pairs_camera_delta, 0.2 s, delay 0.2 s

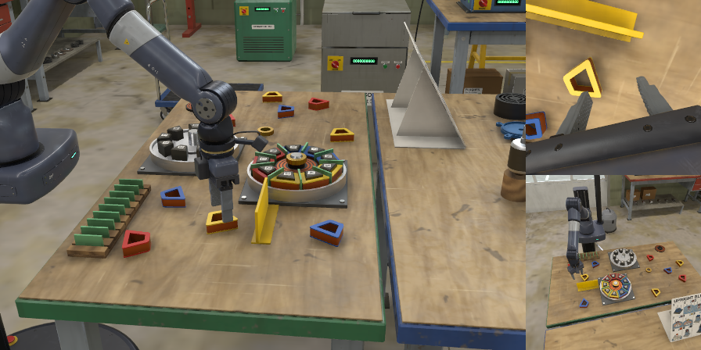R -84 67 1183, 3 90 42, 37 39 -85, 65. Base. Camera 641, -3 -90 -43

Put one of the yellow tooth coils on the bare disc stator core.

position x=-6 y=-1 z=+35 rotation rx=+0.5 ry=+1.9 rz=+0.8 | base forward=+0 left=+0 turn_left=+0.0
